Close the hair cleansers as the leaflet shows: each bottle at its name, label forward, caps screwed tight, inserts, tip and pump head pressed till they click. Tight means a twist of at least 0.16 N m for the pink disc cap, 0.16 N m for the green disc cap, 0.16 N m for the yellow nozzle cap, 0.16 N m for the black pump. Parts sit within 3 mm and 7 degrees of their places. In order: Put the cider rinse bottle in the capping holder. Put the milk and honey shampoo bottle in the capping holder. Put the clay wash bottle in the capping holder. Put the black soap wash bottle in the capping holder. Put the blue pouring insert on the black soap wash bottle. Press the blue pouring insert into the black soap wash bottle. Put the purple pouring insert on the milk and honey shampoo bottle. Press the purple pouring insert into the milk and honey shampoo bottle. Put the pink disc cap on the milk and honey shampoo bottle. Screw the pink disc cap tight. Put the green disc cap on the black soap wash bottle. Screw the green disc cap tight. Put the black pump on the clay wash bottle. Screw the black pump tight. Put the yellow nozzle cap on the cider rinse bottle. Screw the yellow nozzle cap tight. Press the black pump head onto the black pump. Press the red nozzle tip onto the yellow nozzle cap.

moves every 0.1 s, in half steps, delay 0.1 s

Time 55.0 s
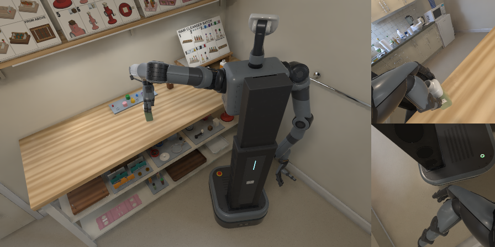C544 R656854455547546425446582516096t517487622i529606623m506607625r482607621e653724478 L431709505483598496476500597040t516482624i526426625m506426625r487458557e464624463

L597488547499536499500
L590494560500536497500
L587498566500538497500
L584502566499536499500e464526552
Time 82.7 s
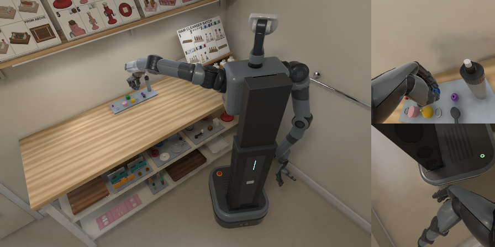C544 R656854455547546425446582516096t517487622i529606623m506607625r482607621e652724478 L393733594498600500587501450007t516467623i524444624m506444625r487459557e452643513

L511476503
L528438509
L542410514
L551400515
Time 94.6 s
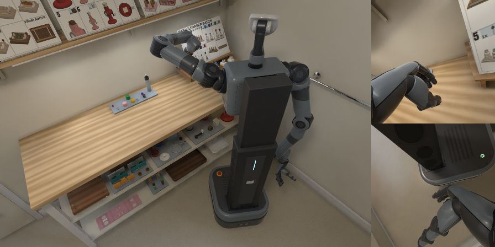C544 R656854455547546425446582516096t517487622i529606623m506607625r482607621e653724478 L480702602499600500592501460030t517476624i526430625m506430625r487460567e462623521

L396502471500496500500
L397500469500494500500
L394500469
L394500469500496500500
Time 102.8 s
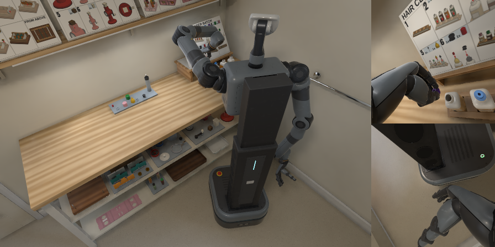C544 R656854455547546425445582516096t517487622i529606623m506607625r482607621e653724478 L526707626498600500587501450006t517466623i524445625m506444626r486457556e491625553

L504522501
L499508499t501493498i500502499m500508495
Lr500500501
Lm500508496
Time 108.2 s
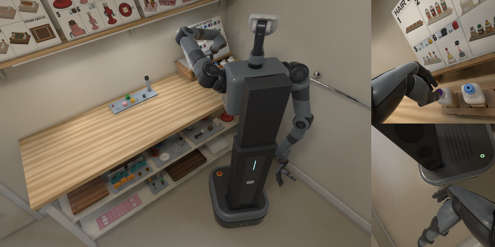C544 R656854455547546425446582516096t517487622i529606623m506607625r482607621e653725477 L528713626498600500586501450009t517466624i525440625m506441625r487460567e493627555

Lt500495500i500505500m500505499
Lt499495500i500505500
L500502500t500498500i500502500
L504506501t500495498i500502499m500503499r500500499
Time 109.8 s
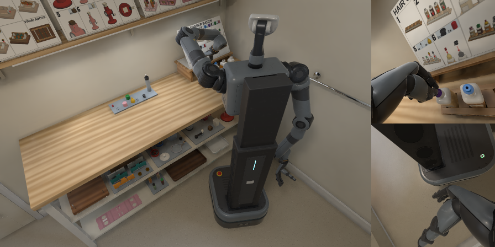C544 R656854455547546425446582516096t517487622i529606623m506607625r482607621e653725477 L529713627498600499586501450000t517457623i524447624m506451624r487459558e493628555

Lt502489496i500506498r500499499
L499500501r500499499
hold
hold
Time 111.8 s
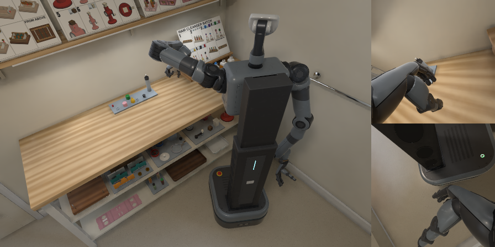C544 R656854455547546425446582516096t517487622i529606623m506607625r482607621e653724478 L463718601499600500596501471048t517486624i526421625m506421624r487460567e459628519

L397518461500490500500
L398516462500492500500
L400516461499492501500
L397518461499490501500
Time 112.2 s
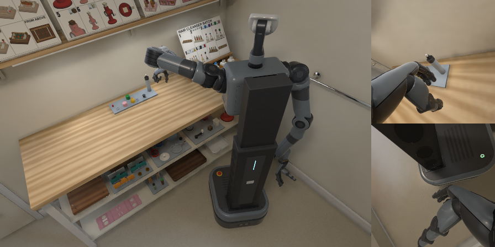C544 R656854455547546425446582516096t517487622i529606623m506607625r482607621e653724478 L441722593500600500597500477048t517486624i526421625m506421624r487460567e454631508

L400518464501490501500
L397518461501490501500
L399516460500490500500
L400516461500490500500
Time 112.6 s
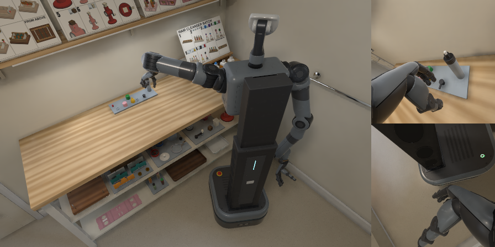C544 R656854455547546425446582516096t517487622i529606623m506607625r482607621e653724478 L421726585499600499599501484048t517486624i526421625m506421624r487460567e453634502

L400518461501490501500
L400518461501490501500
L397516461501490501500
L398514462500490500500
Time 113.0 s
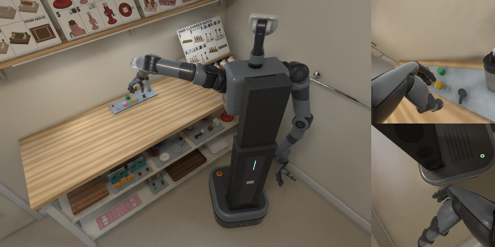C544 R656854455547546425446582516096t517487622i529606623m506607625r482607621e653724478 L396730575499600499600501492048t517486624i526421625m506421624r487460567e452636502

L406520464500492500500
L415528468501492501500
L444536477
L475540488
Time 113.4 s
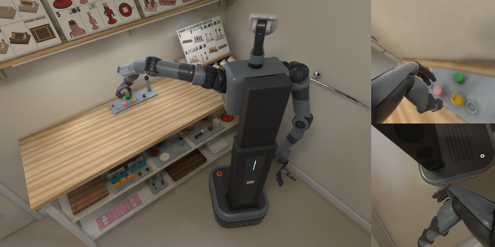C544 R656854455547546425446582516096t517487622i529606623m506607625r482607621e653724478 L376734568500600499600500499048t517486624i526421625m506421624r487460567e451643507

L494526497
L501510501
L501500501
hold
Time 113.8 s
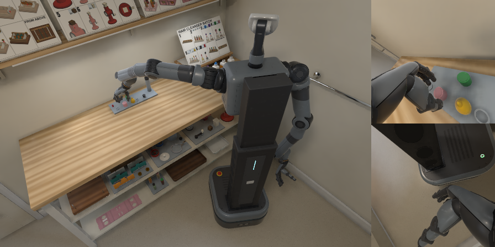C544 R656854455547546425446582516096t517487622i529606623m506607625r482607621e653724478 L372740566499600499600501499048t517486624i526421625m506421624r487460567e451647510

hold
hold
L500518500
L501536499
L500536500499500501500
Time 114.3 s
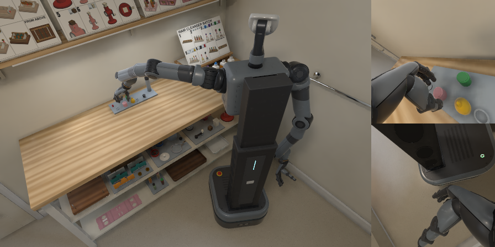C544 R656854455547546425446582516096t517487622i529606623m506607625r482607621e653724478 L372741566499600499600501499048t517486624i526421625m506421624r487460567e451648510

L497526500
L499514499
hold
hold
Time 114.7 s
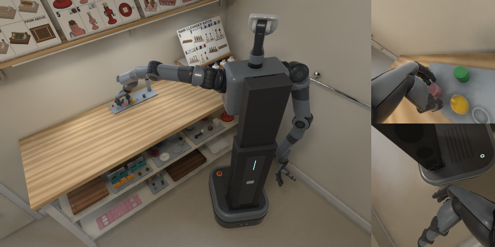C544 R656854455547546425446582516096t517487622i529606623m506607625r482607621e653724478 L372747566499600499600501499048t517486624i526421625m506421624r487460567e451652513

hold
hold
Lt500493500i499506500m500505500
Lt500487500i499511500m500511500
Lt500488500i499512500m500512500
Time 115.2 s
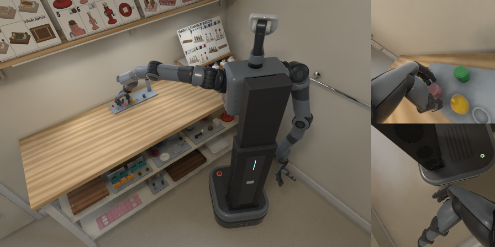C544 R656854455547546425446582516096t517487622i529606623m506607625r482607621e653724478 L372747566499600499600501499046t517484624i526422625m506422624r487460567e451652513

Lt500496500i500502500m500502500
Lt501486496i499507498m500506498r500500498
Lt502475492i499512497m500510496r500500497
L500492500500494500500t503472490i499516496m500513495
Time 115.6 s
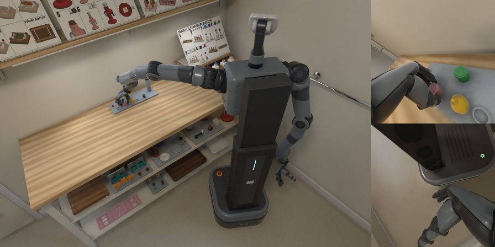C544 R656854455547546425446582516096t517487622i529606623m506607625r482607621e653724478 L372747566499600499600501499027t517474623i526430625m506431624r487460566e451652513

L500476500500486500500t503473490i499517495m500513495r500500497
L516462502500478500500t503474491r500500497
L542456503500470500500t503476492i499516495m500512496r500500497
L565456503500466500500t503478493i499514496m500510497r500500497e500456483
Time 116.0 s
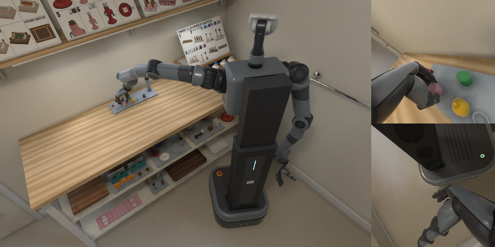C544 R656854455547546425446582516096t517487622i529606623m506607625r482607621e653724478 L373743566499600499600501509023t517471623i525431625m506433624r487460562e452649513

L579460506500466500500t502480494i499513497m500509497r500500497
L586466508499466499500t502482494i499512497m500508497
L590470509499464499500t502483495i499511497m500507497r500499498
L590470506499464499500t502485496i499510498m500507498
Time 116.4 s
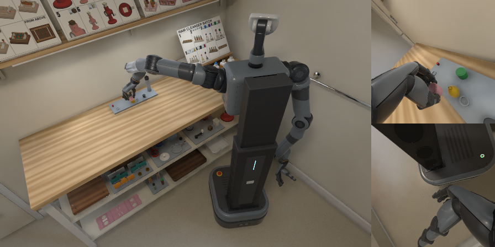C544 R656854455547546425446582516096t517487622i529606623m506607625r482607621e652724478 L386735567499600500595502530023t517472623i525432625m506433624r487460559e452640509

L592468508499466499500m500506498r500499499
L592468508499466499500r500499499
L592468508499464499500t502485496r500499499
L590470506499464499500
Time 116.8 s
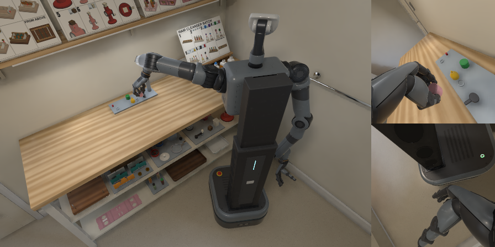C544 R656854455547546425446582516096t517487622i529606623m506607625r482607621e652724478 L408728569499600500583501556024t517472623i525432625m506433624r487458557e453636508

L593470506497464497500t502486496i499509497m500505498r500499499
L592470505497466497500t502487497
L592468508499466499500e510488518
L585470506499468499500t501485496m500506498
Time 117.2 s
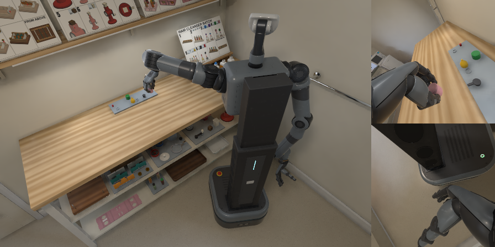C544 R656854455547546425446582516096t517487622i529606623m506607625r482607621e652724478 L427721570499600499565501576024t517473623i525432625m506433624r486457556e454635510

L571474506499472499500t502483495i499510498
L548484503499482499500t502482495m500506498
L521494502499492499500
L506500500
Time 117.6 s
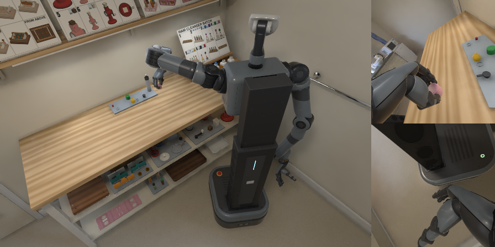C544 R656854455547546425445582516096t517487622i529606623m506607625r482607621e653725477 L442715571499600499549502587024t517473623i525432625m506433624r486457556e455633513

hold
Lt502484495
B500500496
B500500483
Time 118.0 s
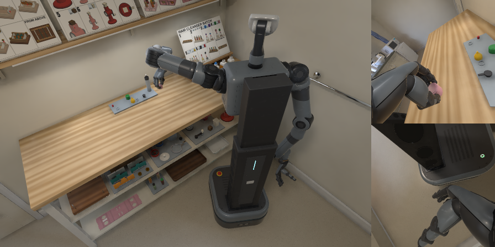C544 R656854455547546425446582516096t517487622i529606623m506607625r482607621e653725477 L442716571500600498548502588024t517472623i525432625m506433624r486457556e455633513

Lt501485496 B500500464
L503500503 B500500447
R501500499 B500500437
L504498504 B500500434
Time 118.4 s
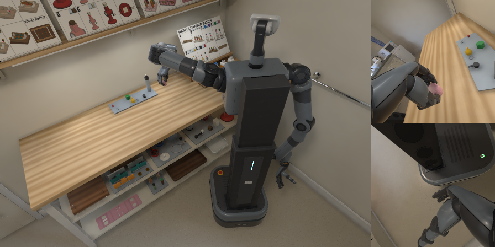C544 R653854448540546421447582521096t517487622i529606623m506607625r482607621e653725471 L451716583500600498556501583024t517472623i525432625m506433624r486457556e459633524

B500500437
B500500446
Lt502485496m500505498 B500500461
L497500497 B500500478
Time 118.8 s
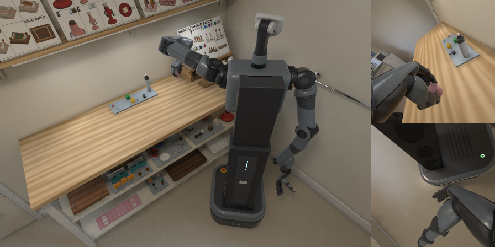C544 R647854435525546415452582530096t517487622i529606623m506607625r482607621e651724457 L474715605499600498570502571024t517473623i525432625m506433624r486457556e470633546

hold
L494500497m500505499
hold
hold
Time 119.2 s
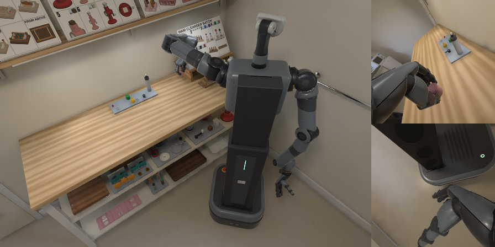C544 R645854432521546414453582532096t517487622i529606623m506607625r482607621e650724454 L478715609499600498573502568024t517473623i525432625m506433624r486457556e473633550

L503500500
hold
hold
Lt502486496i499509497
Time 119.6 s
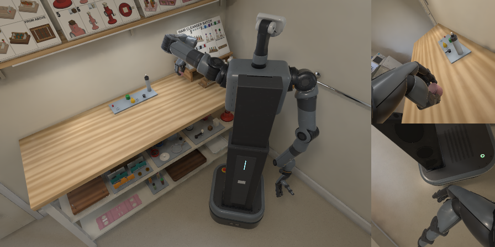C544 R645854432521546414453582532096t517487622i529606623m506607625r482607621e650724454 L478715608499600498573502569024t517473623i525432625m506433624r486457556e472633550

hold
hold
L517496506500490500500
L534492512500480500500t502484496i499511498m500506498
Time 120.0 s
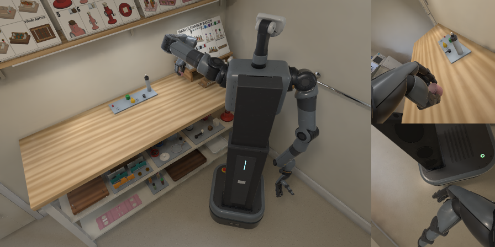C544 R645854432521546414453582532096t517487622i529606623m506607625r482607621e650724454 L478715608499600498572502569024t517473623i525432624m506433624r486457556e472633550

L548490517500472500500t502483495i499511497m500507497
L558488522500466500500
L561486522500462500500i499511497m500506498
L558486522500462500500
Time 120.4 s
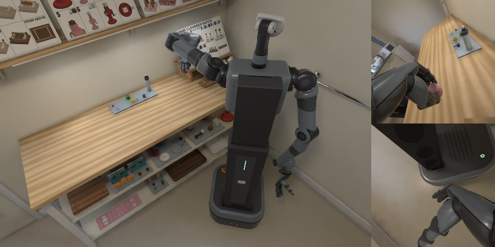C544 R645854432521546414453582532096t517487622i529606623m506607625r482607621e650724454 L489713612500600498555502584023t517473623i525432624m506433624r486457556e477634556

L558486522501464499500
L558488522501464499500
L559488520500462500500
L559486520500462500500
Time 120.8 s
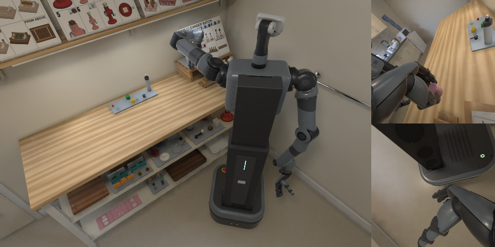C544 R645854432521546414453582532096t517487622i529606623m506607625r482607621e650724454 L502710617500600499530501596023t517472623i525432624m506433624r486457556e483636563

L561486522501464499500
L558488522501464499500
L556488520500464500500
L558488522500464500500e528504520
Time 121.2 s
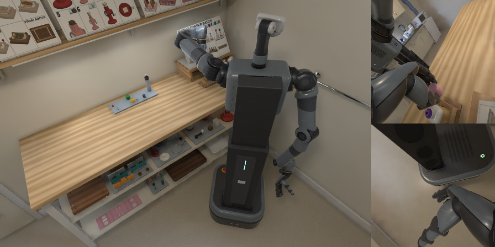C544 R645854432521546414453582532096t517487622i529606623m506607625r482607621e650724454 L513708621500600499505501600023t517472623i525432624m506433624r486457556e489639569

Re500500500 L558490522501464499500
L554498520501466499500
L538514513501478499500
L521528507501490499500
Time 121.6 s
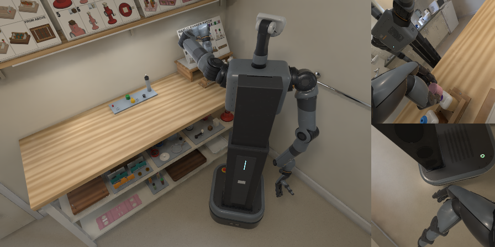C544 R645854432521546414453582532096t517487622i529606623m506607625r482607621e650725454 L526706626501600499477501597023t517472623i525432624m506433624r486457556e495641573

L507524501
hold
hold
hold
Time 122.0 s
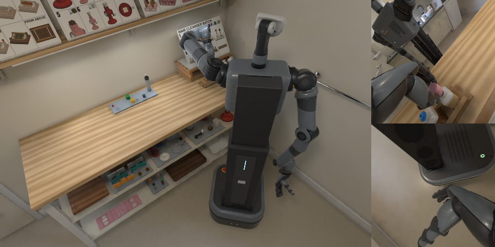C544 R645854432521546414453582532096t517487622i529606623m506607625r482607621e650724454 L528710626501600499474501597023t517472623i525432624m506433624r486457556e496643574

hold
L500506500
L499510499
L499514499
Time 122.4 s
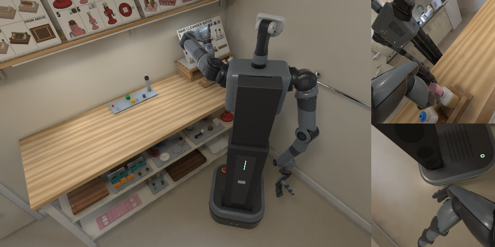C544 R645854432521546414453582532096t517487622i529606623m506607625r482607621e650724454 L528711626501600499475501597023t517472623i525432624m506433624r486457556e496643574

L501512499
L501510499
L500510500
L500512500
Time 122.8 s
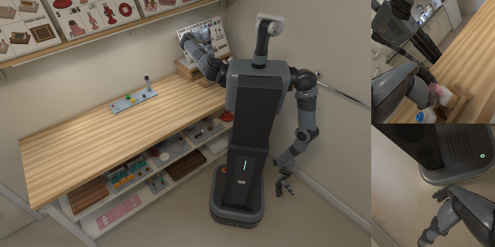C544 R645854432521546414453582532096t517487622i529606623m506607625r482607621e650724454 L528713626501600499475501597023t517472623i525432624m506433624r486457556e496644574

L500512500
L500510500
L500508500500506500500
L500504500500544500500
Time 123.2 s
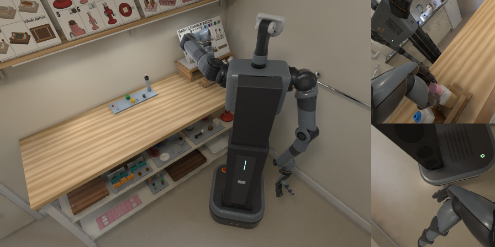C544 R645854432521546414453582532096t517487622i529606623m506607625r482607621e650724454 L528716626501600499475501597023t517472623i525432624m506433624r486457556e496645574

L501504499500582500500
L503504500499600501500e538474513
L503504500499606501500
L501504499501606501500
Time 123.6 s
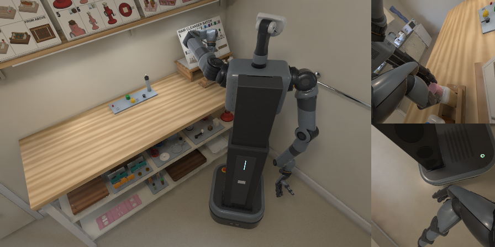C544 R645854432521546414453582532096t517487622i529606623m506607625r482607621e650724455 L528716626501600499533501594023t517473623i525432624m506433624r486457556e502643577

L500504497501608501500
L499504499500608500500
L499504499499606501500e482460479
L499504499499604501500
